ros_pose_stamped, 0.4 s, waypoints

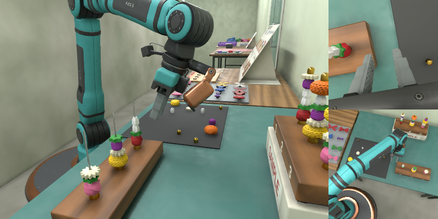R 475 -432 104, -37 5 -93, 16 99 -1, 29. Camera 583 -982 301, -15 93 -32, 99 15 -4
pose: {position: {x: 0.4753, y: -0.4315, z: 0.1042}, orientation: {x: -0.077, y: -0.978, z: -0.011, w: 0.192}}
gripper: {position: 0.0289}

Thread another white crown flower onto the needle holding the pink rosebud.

pose: {position: {x: 0.4801, y: -0.2610, z: 0.0767}, orientation: {x: -0.078, y: -0.979, z: -0.014, w: 0.190}}
